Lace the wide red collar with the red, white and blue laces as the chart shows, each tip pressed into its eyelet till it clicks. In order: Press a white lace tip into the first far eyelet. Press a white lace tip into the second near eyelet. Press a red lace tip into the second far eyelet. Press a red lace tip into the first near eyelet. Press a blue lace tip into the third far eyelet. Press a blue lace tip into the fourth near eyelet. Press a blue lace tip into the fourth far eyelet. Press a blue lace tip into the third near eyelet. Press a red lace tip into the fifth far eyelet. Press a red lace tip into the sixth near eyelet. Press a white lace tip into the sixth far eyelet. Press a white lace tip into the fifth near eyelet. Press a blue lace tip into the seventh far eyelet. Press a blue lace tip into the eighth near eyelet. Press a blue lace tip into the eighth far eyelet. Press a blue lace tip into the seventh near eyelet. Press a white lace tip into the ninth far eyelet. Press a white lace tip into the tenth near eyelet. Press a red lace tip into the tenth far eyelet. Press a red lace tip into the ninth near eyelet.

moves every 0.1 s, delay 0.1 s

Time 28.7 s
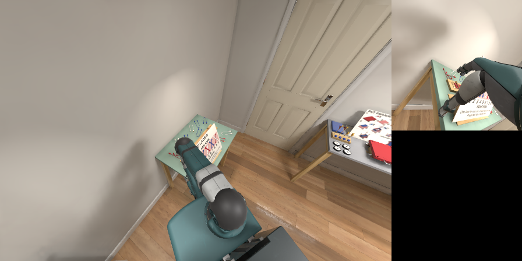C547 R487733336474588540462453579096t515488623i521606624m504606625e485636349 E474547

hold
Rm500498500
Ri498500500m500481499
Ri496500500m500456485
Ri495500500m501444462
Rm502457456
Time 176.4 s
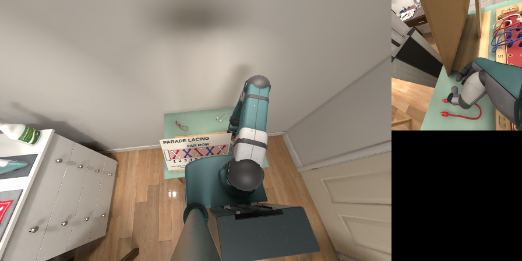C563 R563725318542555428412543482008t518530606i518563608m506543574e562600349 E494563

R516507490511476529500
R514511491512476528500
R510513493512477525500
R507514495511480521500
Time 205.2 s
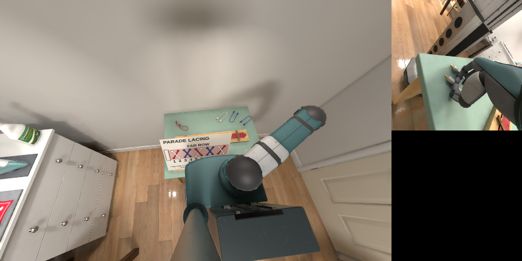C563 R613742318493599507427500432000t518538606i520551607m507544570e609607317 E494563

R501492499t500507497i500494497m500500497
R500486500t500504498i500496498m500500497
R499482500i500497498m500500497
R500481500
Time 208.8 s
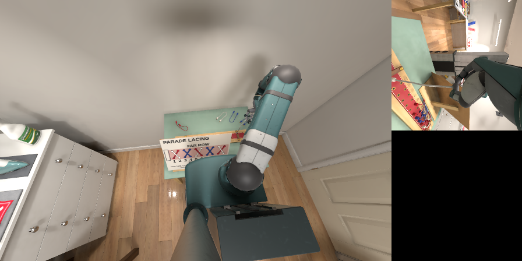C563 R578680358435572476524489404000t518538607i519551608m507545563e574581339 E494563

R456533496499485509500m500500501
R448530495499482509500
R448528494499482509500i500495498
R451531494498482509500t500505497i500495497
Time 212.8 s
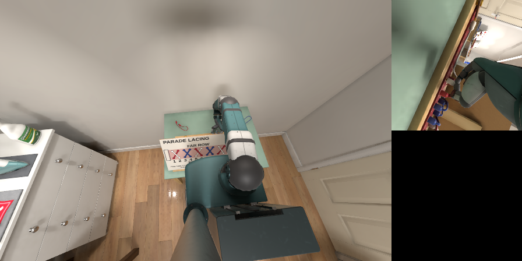C563 R534729353441543432576501435000t516540605i519550607m507545563e541633351 E494563

R499504499
hold
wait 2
Rt502505498i501496497m500500501
R500501499t502499500i500503499m500499505
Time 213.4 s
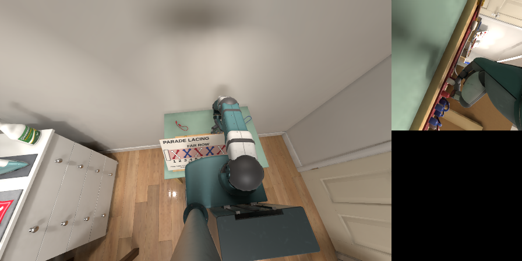C563 R533730353441544432576501435000t516540605i519550607m507545563e540633351 E494563

R500500499t502493501i499511500m500499509
R501498500t501490503i498512501m500499509
R502493502t501490502i498511501m499500507
R503487503499501500500t500495500i499505500
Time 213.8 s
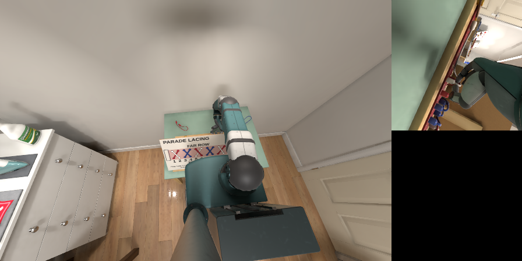C563 R534729353441543432576501435005t517533607i518561607m507544572e541633351 E494563

R504480505500501500500i500501500
R507477506501503498500t500501499
R517483505506509488500
R526493502511516478500
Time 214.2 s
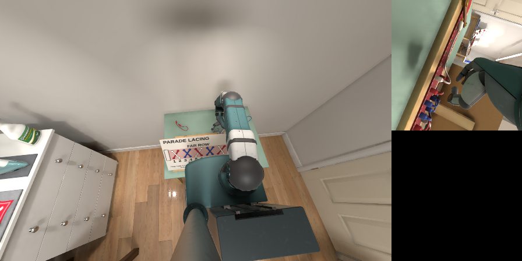C563 R536721355440546435573499432009t517530606i518564608m506544574e542625352 E494563

R530498501514521471500
R529499502515524469500
R527500502515525469500
R526502502514526470500
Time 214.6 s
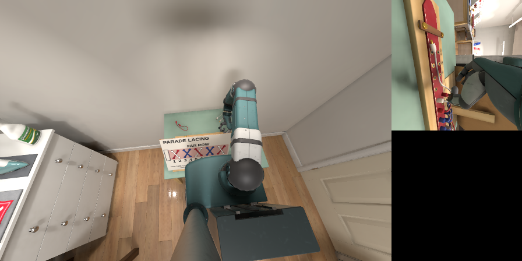C563 R549722357450580466545491411009t517530606i518564608m506544574e551608352 E494563

R523506502512526474500
R520509502511524478500
R514510502508518484500
R508509501505512490500
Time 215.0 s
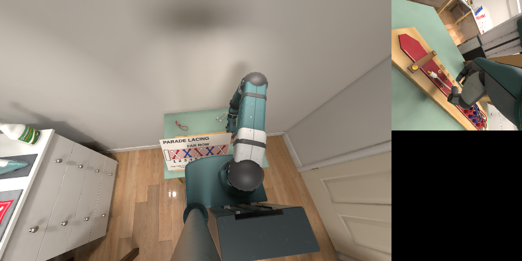C563 R560725359476597495508497400009t517530606i518564608m506544574e557596350 E494563

R503506501502506495500
hold
hold
hold
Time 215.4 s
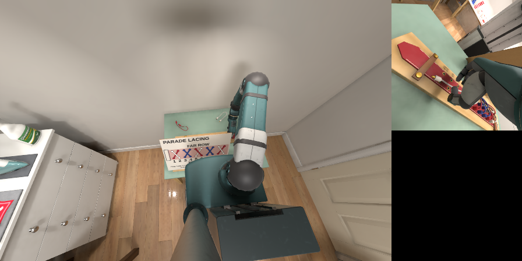C563 R562728359482598500500500400009t517530606i518564608m506544574e559596349 E494563

R509505499500503500500
R517509499500505500500
R514508499500504500500
hold
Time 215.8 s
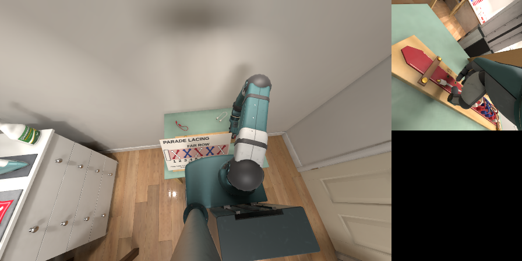C563 R566730359482598500496500400009t517530606i518564608m506544574e561598349 E494563

hold
hold
R500504500t500504500i500495500
R501509500
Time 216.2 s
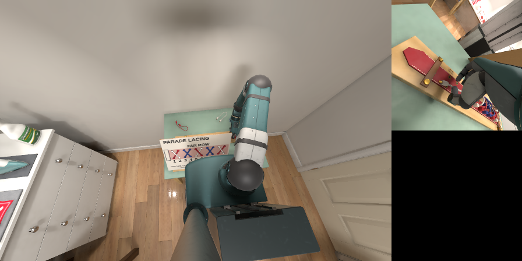C563 R567730359482598501496500400008t517530606i518564608m506544574e563599349 E494563

R500513500t500504500i500495500
R500514501i500495500
R500511500t500502500i500495500
R500506500t500502500i501495500
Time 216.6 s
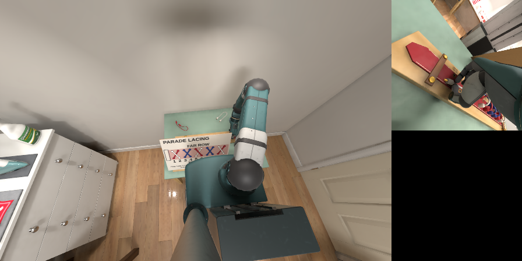C563 R567736359482598500496500400001t517535606i518558608m506544574e563604349 E494563

Rt500502500i501495500
Rt500503500i500495500
Ri500496500
Rt500503500i500496500
